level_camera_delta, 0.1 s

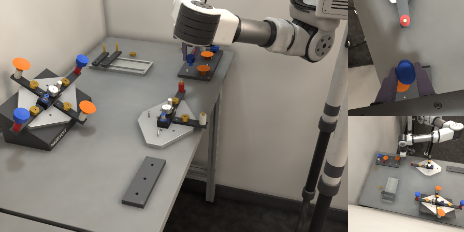R 53 598 1240, 0 100 0, -97 0 22, 29. Base. Camera 1573, 0 56 83, 100 1 0

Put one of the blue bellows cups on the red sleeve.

R479501460500500500497
